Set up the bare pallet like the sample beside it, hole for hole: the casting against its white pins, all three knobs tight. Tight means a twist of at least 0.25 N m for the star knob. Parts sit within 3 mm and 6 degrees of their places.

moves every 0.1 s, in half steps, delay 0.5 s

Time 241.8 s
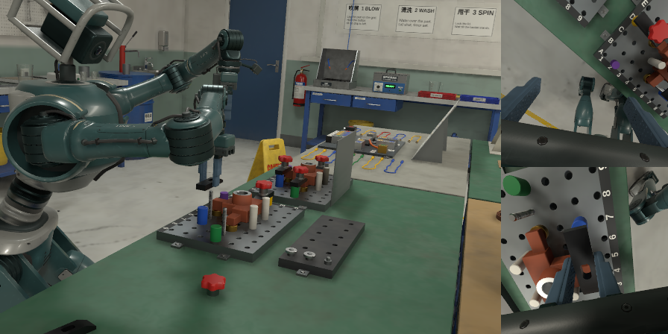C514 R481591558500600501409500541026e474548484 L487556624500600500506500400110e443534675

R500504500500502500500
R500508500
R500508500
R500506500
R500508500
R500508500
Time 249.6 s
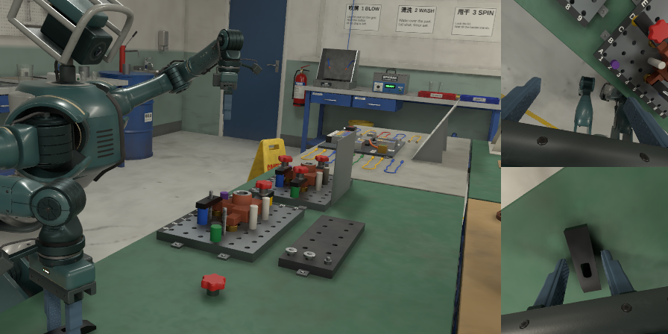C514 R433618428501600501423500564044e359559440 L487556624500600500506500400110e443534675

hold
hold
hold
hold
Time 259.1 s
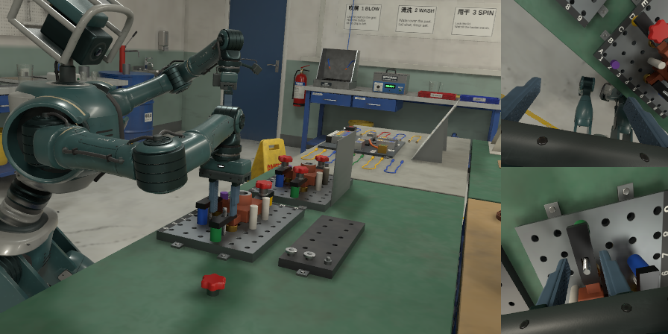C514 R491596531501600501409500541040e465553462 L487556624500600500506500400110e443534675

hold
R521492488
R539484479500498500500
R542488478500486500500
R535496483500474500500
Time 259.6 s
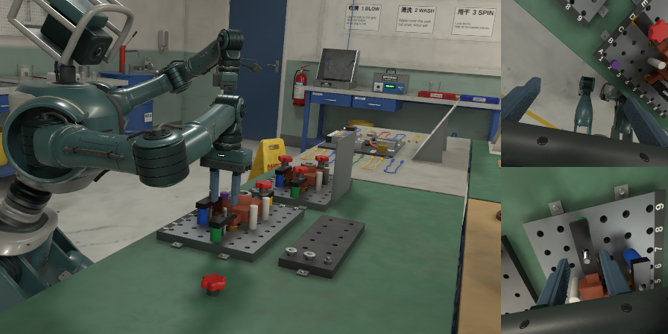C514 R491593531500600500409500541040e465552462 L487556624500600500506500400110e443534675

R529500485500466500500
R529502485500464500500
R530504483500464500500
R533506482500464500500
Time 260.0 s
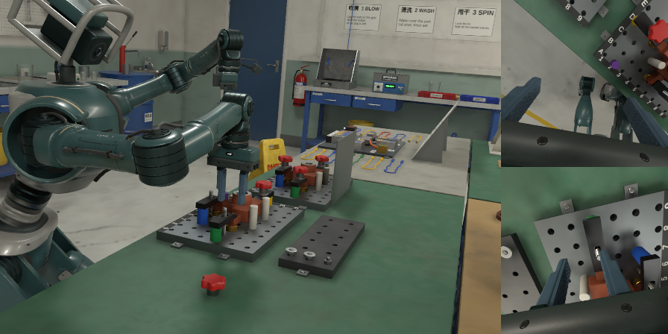C514 R497591528500600500407500537040e465552462 L487556624500600500506500400110e443534675

R535506481501464498500e500496500
R536506480501464498500
R536506480498464499500
R535510481498464499500
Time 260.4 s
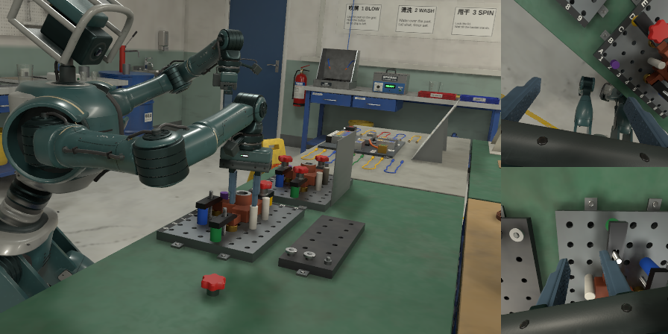C514 R504591524500600501401500512040e465552462 L487556624500600500506500400110e443534675

R536508484500464500500
R536508484500462500500
R535508481500462500500
R535508481500464500500
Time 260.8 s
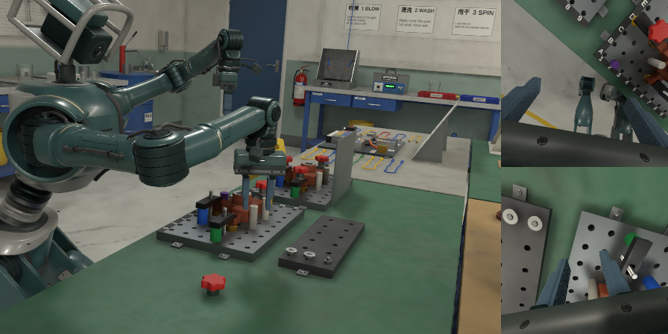C514 R511592520500600501401500485040e465552463 L487556624500600500506500400110e443534675

R536508480499464497500
R536508480499464497500
R535508481500464500500
R537508482500464500500
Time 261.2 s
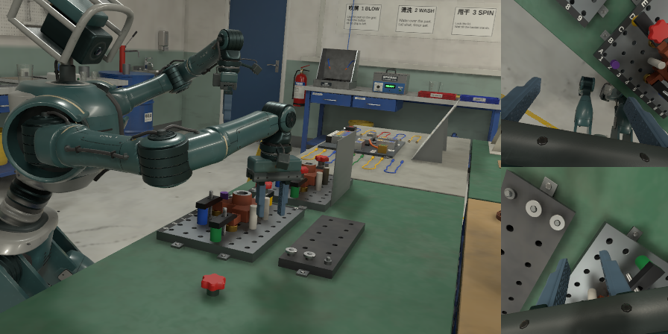C514 R519594516499600501409500458040e466553465 L487556624500600500506500400110e443534675

R537508482500464500500
R535508481500464500500
R531510481498462499500
R528514482499464497500
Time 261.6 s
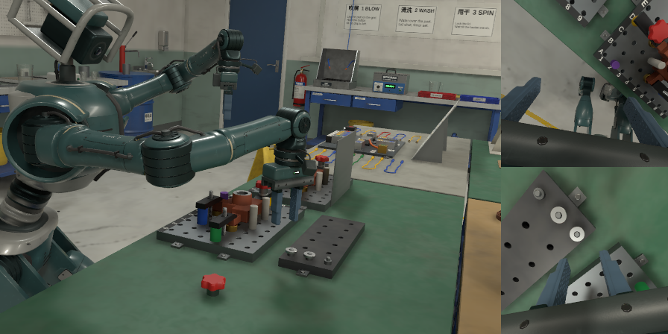C514 R527596512500600500424500435040e468553467 L487556624500600500506500400110e443534675

R525522485501472498500
R521532488500480500500
R514542493500488500500
R508544497
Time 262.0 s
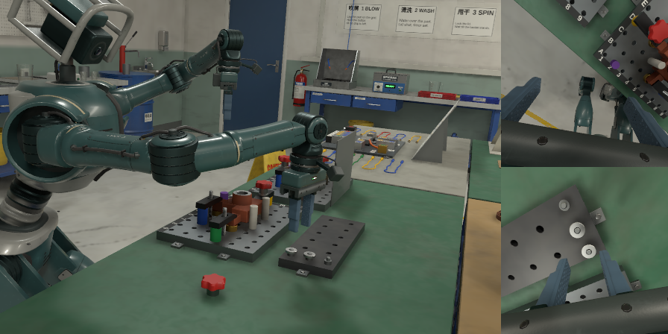C514 R535598508499600500444500417040e470554471 L487556624500600500506500400110e443534675

R503538499
R502526501
R499514502
R500506500
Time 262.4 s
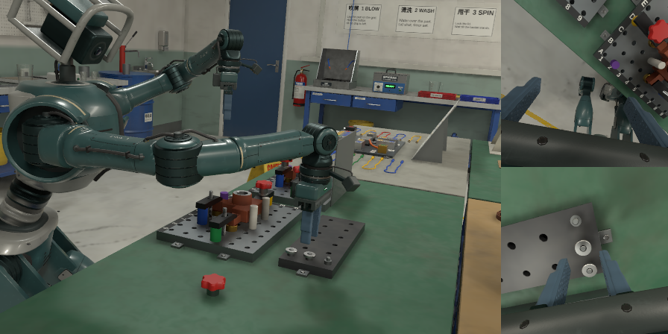C514 R539605506500600500458500409040e471556474 L487556624500600500506500400110e443534675

hold
R500500500
hold
hold
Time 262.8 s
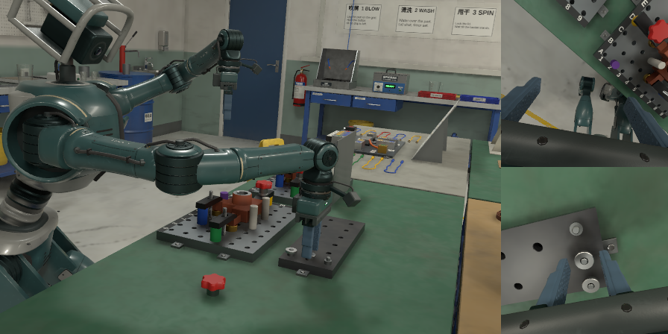C514 R540611506500600500459500409040e471559474 L487556624500600500506500400110e443534675

R500504500500500500493
R500506500500500500460
hold
R500502500
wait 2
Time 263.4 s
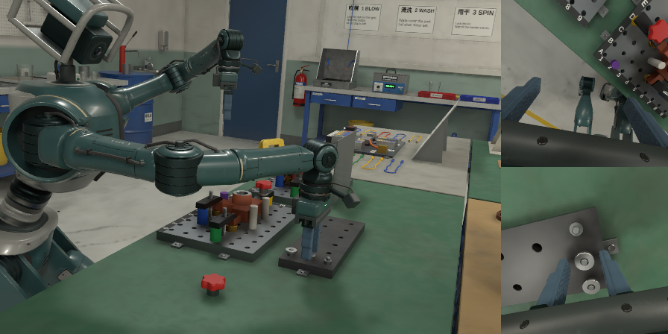C514 R540611506500600500459500409040e471559474 L487556624500600500506500400110e443534675

hold
R498492499
R498482499
R500472500
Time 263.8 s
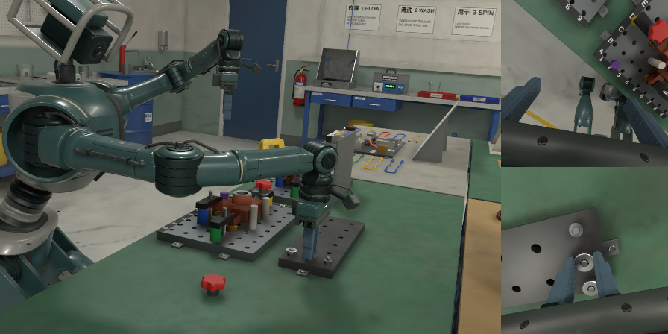C514 R540612506500600500459500409024e471560474 L487556624500600500506500400110e443534675

R499468502
R496458503
R489450508
R463454522
R436468538
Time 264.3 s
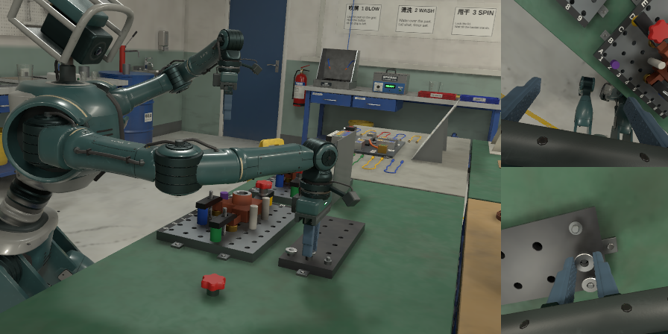C514 R539608505500600500458500409023e471558473 L487556624500600500506500400110e443534675

R420478546
R416484551
R413486552
R412488551
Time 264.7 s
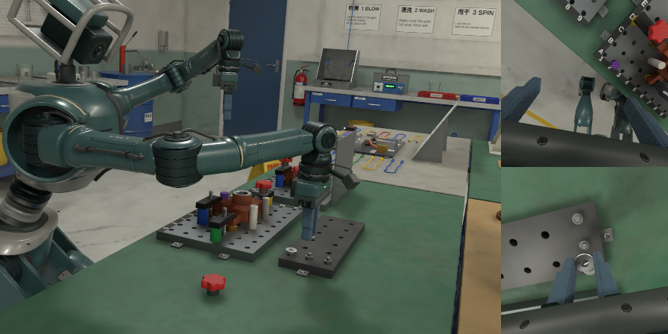C514 R536599508500600500459501409023e470554471 L487556624500600500506500400110e443534675

R412490549
R415492548
R424494544
R436494538e501490503
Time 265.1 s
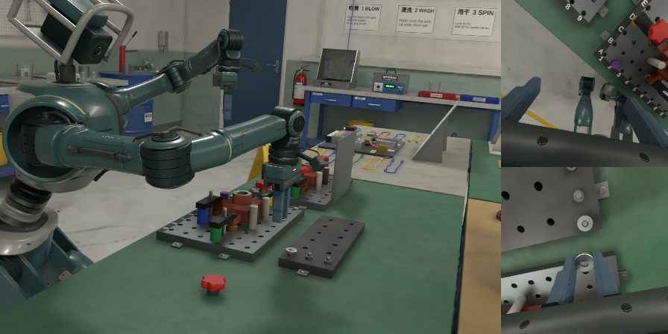C514 R518595518501600500459500409023e466554465 L487556624500600500506500400110e443534675

R451498530
R465504523
R480512515
R490516506
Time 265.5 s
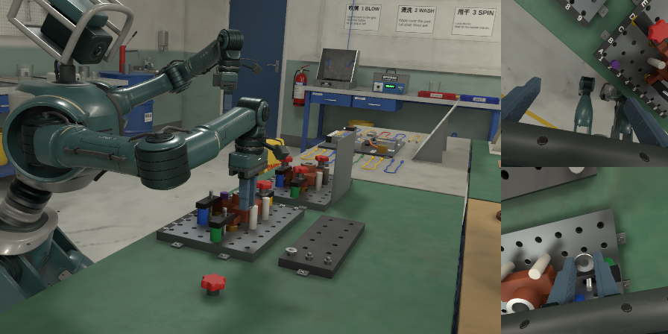C514 R501593528501600500458500409023e465553463 L487556624500600500506500400110e443534675

R497512501
R500506500
hold
hold
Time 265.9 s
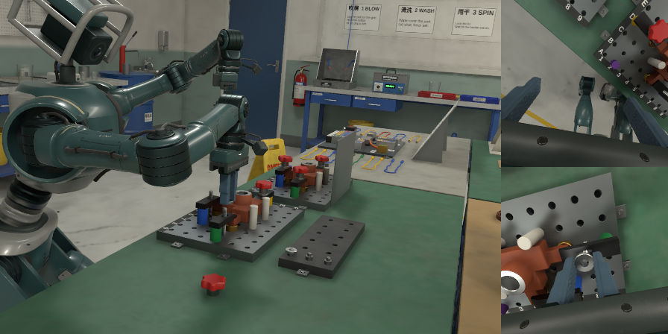C514 R493594533500600500459500409023e466553464 L487556624500600500506500400110e443534675

hold
hold
R498500499
R498502499
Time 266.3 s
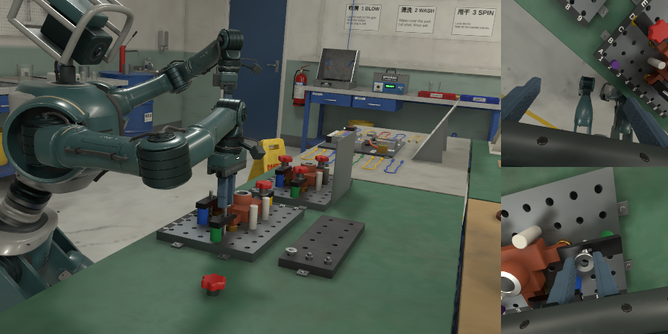C514 R492595534500600500459500409023e466553464 L487556624500600500506500400110e443534675

R498506499
R500508500
R500508500
R499508502
R499508502
R500506500
hold
